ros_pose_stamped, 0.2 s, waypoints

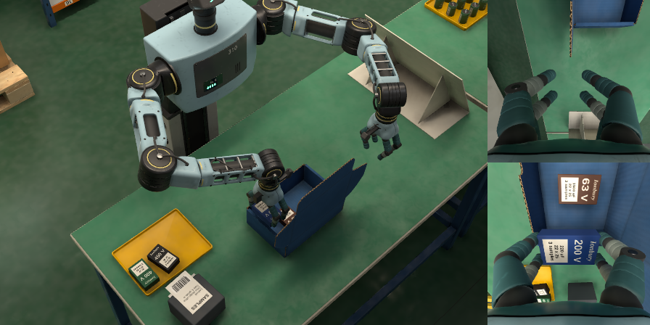R 451 -112 930, -1 -1 -100, 100 3 -1, 77, tips 19 -46 131, 19 47 131, -19 46 131, -19 -47 131. L 564 217 1062, 0 0 -100, -100 0 0, 36, tips 19 26 131, 19 -26 131, -19 -26 131, -19 26 131. Base. Camera 1189 -815 2500, -47 39 -80, 65 76 -1
right_pose: {position: {x: 0.4506, y: -0.1119, z: 0.9300}, orientation: {x: -0.695, y: -0.719, z: 0.006, w: 0.000}}
right_gripper: {position: 0.0770}
right_thumb: {thumb_x: 0.0190, thumb_y: -0.0463, thumb_z: 0.1309}
right_index: {index_x: 0.0186, index_y: 0.0469, index_z: 0.1312}
right_middle: {middle_x: -0.0186, middle_y: 0.0464, middle_z: 0.1313}
right_ring: {ring_x: -0.0186, ring_y: -0.0469, ring_z: 0.1313}
left_pose: {position: {x: 0.5640, y: 0.2166, z: 1.0619}, orientation: {x: 0.708, y: -0.706, z: 0.001, w: 0.001}}
left_gripper: {position: 0.0362}
left_thumb: {thumb_x: 0.0186, thumb_y: 0.0262, thumb_z: 0.1307}
left_index: {index_x: 0.0186, index_y: -0.0261, index_z: 0.1314}
left_middle: {middle_x: -0.0186, middle_y: -0.0261, middle_z: 0.1309}
left_ring: {ring_x: -0.0186, ring_y: 0.0261, ring_z: 0.1306}
base: {forward: 0.0000, left: 0.0000, turn_left: 0.000}

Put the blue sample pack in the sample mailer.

right_pose: {position: {x: 0.4677, y: -0.0876, z: 0.8984}, orientation: {x: -0.705, y: -0.710, z: -0.003, w: -0.001}}
right_gripper: {position: 0.0622}
right_thumb: {thumb_x: 0.0189, thumb_y: -0.0264, thumb_z: 0.1299}
right_index: {index_x: 0.0186, index_y: 0.0160, index_z: 0.1282}
right_middle: {middle_x: -0.0186, middle_y: 0.0165, middle_z: 0.1283}
right_ring: {ring_x: -0.0186, ring_y: -0.0170, ring_z: 0.1283}
left_pose: {position: {x: 0.5640, y: 0.2169, z: 1.0618}, orientation: {x: 0.708, y: -0.706, z: 0.001, w: 0.002}}
left_gripper: {position: 0.0360}
left_thumb: {thumb_x: 0.0186, thumb_y: 0.0266, thumb_z: 0.1306}
left_index: {index_x: 0.0186, index_y: -0.0263, index_z: 0.1315}
left_middle: {middle_x: -0.0186, middle_y: -0.0260, middle_z: 0.1316}
left_ring: {ring_x: -0.0186, ring_y: 0.0261, ring_z: 0.1307}
base: {forward: -0.0001, left: 0.0001, turn_left: 0.000}
